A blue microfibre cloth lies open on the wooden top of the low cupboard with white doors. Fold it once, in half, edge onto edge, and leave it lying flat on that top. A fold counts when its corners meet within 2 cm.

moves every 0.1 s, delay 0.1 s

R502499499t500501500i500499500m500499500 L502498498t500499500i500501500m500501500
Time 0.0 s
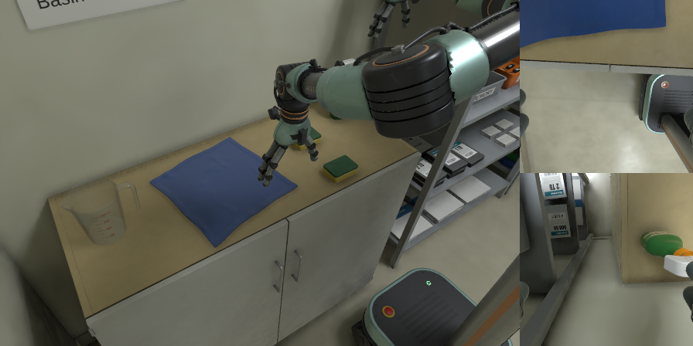C544 R608635559500600500416500447126t500425646i512574647m488574647e661596502 L519662420500600500585500553126t500575645i512426647m488426647e547569353

R502498500t500509500i500491500m500491500 L496495500500501500500t500491500i500509500m500509500
R501497501501500501500t500512500i500488500m500488500 L486490502500503500500t500488500i500512500m500512500
R500494502502501503500t500511500i500489500m500489500 L475486504500505501500t500489500i500511500m500511500
R500492503503501504500t500508499i500490499m500490499 L466483505500507501500t500492500i500511500m500511500
R500490504504501504500t500506500i500489500m500489500 L458481506500509500500t500493500i500511500m500511500
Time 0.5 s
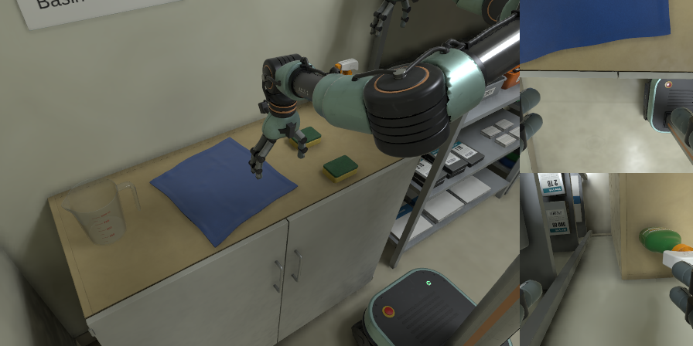C544 R608633559498600502415499447106t500438646i512561647m488561647e661596502 L510658421500600500587500549107t500563646i512439647m488439647e548576354

R500489505504501504500t500506500i500489500m500489500 L454481505500510500500t500494500i500511500m500511500
R500488505504501505500t500506500i500488500m500488500 L453484503500510501500t500494500i500511500m500511500
R501487505505501505500t500507500i500489500m500489500 L454486501500509501500t500494500i500511500m500511500
R501487505505501504500t500508500i500489500m500489500 L455488499499508501500t500493500i500511500m500511500
R501488504504501504500t500508500i500488500m500488500 L457489498499508502500t500492500i500511500m500511500
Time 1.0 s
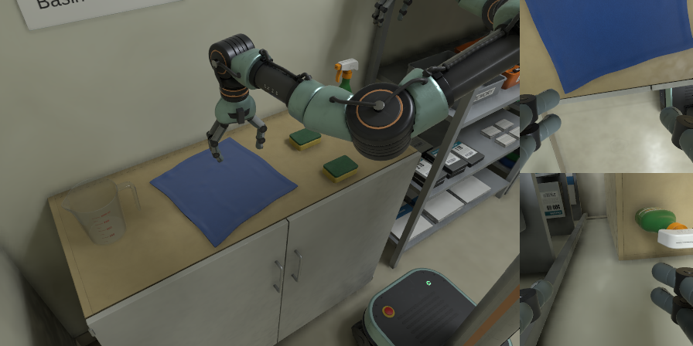C544 R607627563490599510414496449080t500447646i512544647m488544647e662598501 L485650423501600501594499533081t500553646i512455647m488455647e548593370

R501491502503501504500t500509500i500488500m500488500 L464492497500507502500t500491500i500505500m500505500
R502494501t500509500i500495500m500495500 L473494497500505501500t500491500i500505500m500505500
R502495500501500501500t500509500i500495500m500495500 L484496497499503501500t500491500
R502497500t500511500 Lt500500499i500502500m500502500
Rt500501500i500498500m500498500 Lt500495499i500507499m500507499
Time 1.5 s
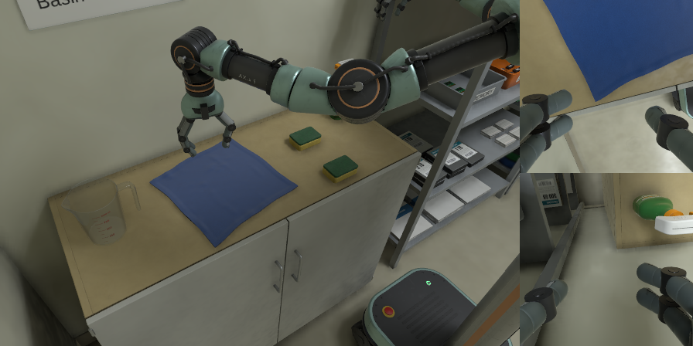C544 R606624564485598514414495449055t500460646i512532647m488532647e662599500 L470647422501600500597499524059t500540646i512464647m488464647e543592389

Rt500507499i500492499m500492499 Li500501500m500501500
Rt500505500i500499500m500499500 L501498498500500501500t500491499i500505499m500505499
Rt500508499i500495499m500495499 Lt500498500i500498500m500498500
Rt500502500i500502500m500502500
R503498500
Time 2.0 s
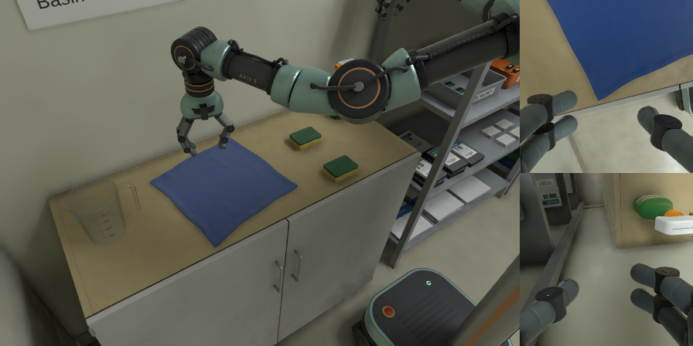C544 R606624564486598514414495449041t500469645i512527646m488527646e662599500 L470647422500600500597500524050t500535645i512468646m488468646e543592389

Li500498500m500498500
hold
hold
R502500499 L503499499
R502503499e500502501 L503502500e500503503
R502507499e500507501 L502507500e500508503
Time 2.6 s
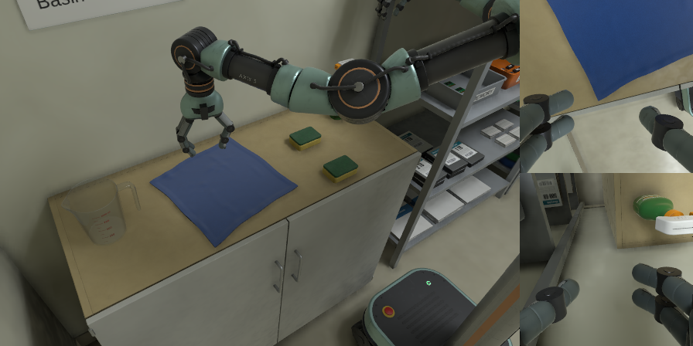C544 R607624564486598514414495449043t500469645i512529646m488529646e662599500 L470647422500600500597500524054t500536645i512465646m488465646e543592389

R501513499e499513501 L502512500e500514503
R501518500e499517501 L502517499e500519503
R501522500e500520501 L502522499e500522503
R502526500e501523500 L502526499e500523504
R502525499e501522500 L502524500e500523504
